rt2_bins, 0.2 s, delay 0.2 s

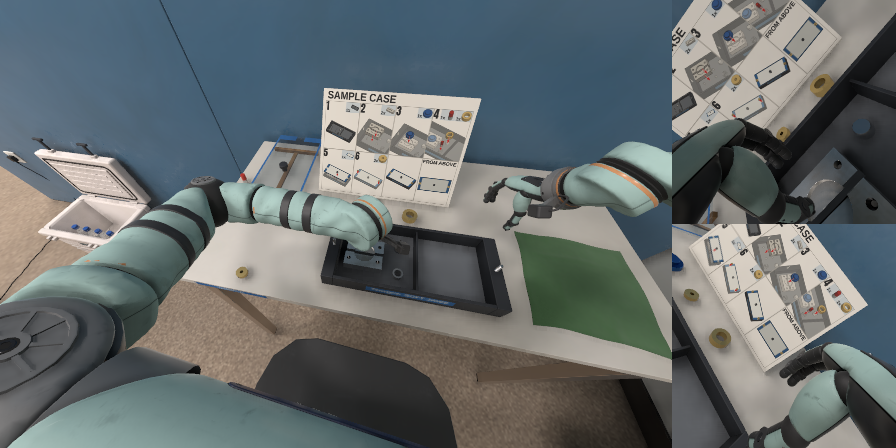R 491 -234 1024, 0 0 -100, 94 33 0, 62, tips 13 2 105, 18 76 105, 4 76 105. L 433 26 926, 0 2 -100, -100 -1 0, 44, tips 12 -11 104, 18 -67 105, 3 -67 105. Base. Head 14 49. Camera 114 18 1399, 57 16 -81, 24 -97 -2

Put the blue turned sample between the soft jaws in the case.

0 128 128 128 128 128 128 59 128 128 128 128 128 128 128 128 128 149 148 132 126 127 104 115 128 128 128 128 128 128 128 128 128 128 128 128 128 128
